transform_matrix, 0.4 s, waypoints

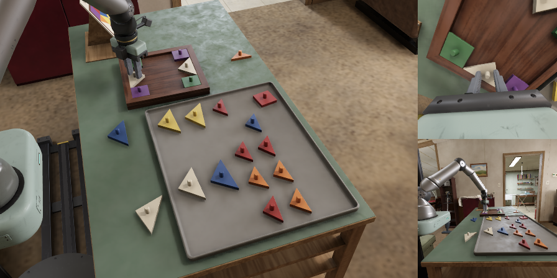R 444 414 46, 0 0 -100, 61 -80 0, 28. Base. Camera 395 -687 800, 18 68 -71, 95 -29 -5
matrix: 0.795 0.606 0.002 0.444 0.606 -0.795 0.004 0.414 0.004 -0.002 -1.000 0.046; gripper: 0.028
base: 0.000 0.000 0.000

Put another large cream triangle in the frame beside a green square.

matrix: 0.798 0.603 -0.001 0.445 0.603 -0.798 0.003 0.404 0.001 -0.003 -1.000 0.078
